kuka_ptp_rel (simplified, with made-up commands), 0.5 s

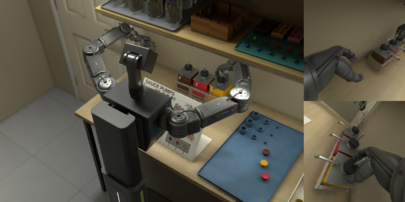R joints 91 32 -87 66 114 -65 -44, 626 -117 194, 1 0 -100, 30 95 0, 51, tips 13 7 104, 20 71 105, 5 71 106, -8 34 55, -18 33 50. L joints 100 66 -100 67 141 -62 -12, 580 359 243, -16 -62 -76, -97 26 0, 49, tips 13 -8 104, 20 -70 106, 5 -70 106, -8 -34 55, -18 -33 50. Torso joints 736. Base. Camera -767 -805 1391, 56 50 -66, 62 -78 -6

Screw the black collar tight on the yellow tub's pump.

R: GRIP(26.3)
R: SET_thumb({thumb_x 0.2, thumb_y 11.2, thumb_z -1.4})
R: SET_index({index_x -0.9, index_y -2.7, index_z -0.4})
R: SET_middle({middle_x 0.0, middle_y -7.2, middle_z -1.4})
R: SET_ring({ring_x 0.0, ring_y 0.1, ring_z -1.5})
R: SET_little({little_x 0.9, little_y 0.0, little_z -1.4})
L: GRIP(48.8)
